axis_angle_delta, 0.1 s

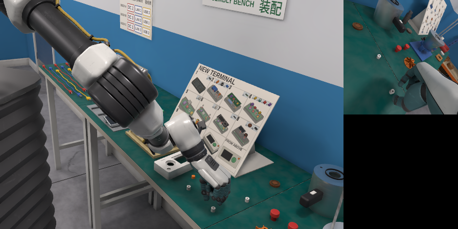R 162 -628 41, 0 0 -100, -17 -98 0, 12, tips 15 28 125, 15 65 126, 7 44 74, -10 40 66, -22 39 59. Base. Camera -598 -696 625, 88 23 -41, 28 -96 5

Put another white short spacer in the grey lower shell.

position: -0.5 -0.3 -0.7; rotation: -0.50 0.51 -0.70 0.6; gripper: 1.2; thumb: 0.0 0.1 0.0; index: 0.0 0.0 0.0; middle: 0.0 -0.1 -0.1; ring: 0.0 0.0 0.0; little: 0.0 0.0 -0.1
base: 0.0 0.0 0.0
